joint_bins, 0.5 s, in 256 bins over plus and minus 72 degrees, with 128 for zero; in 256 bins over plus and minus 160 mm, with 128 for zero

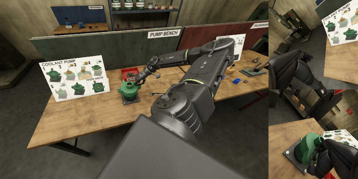R joints 50 108 -80 102 -35 43 88, 340 -486 118, 11 -1 -99, 61 79 6, 7, tips 14 25 90, 15 52 91, 5 36 55, -8 34 49, -18 34 44. L joints 104 37 -91 105 68 -81 69, 559 102 305, 0 0 -100, -100 0 0, 81, tips 13 10 103, 18 -89 104, 3 -90 105, -11 -90 102, -24 -88 86. Torso joints 749. Base. Head -56 48. Camera 97 -67 598, 38 -56 -74, -83 -56 0

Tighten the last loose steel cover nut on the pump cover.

60 148 162 162 155 40 197 0 129 130 127 129 127 127 128 129 127 128 129 127 128 129 127 128 128 128 128 128 128 128 255 128 128 128 128 128 128 128 128 128 128 128 128 128 128 128 128 128 128 128 128 128
